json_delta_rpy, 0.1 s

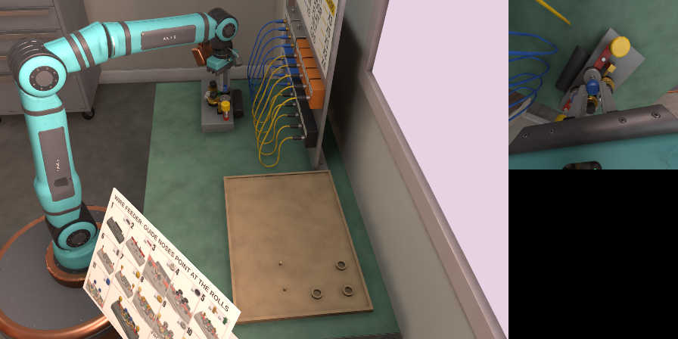R 678 98 129, 0 0 -100, -89 -45 0, 23. Base. Camera 193 -1101 1018, 32 63 -71, 90 -44 2

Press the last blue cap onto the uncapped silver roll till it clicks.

{"arm": {"position": {"x": 0.0, "y": -0.1, "z": -1.1}, "grip": 0.00}}
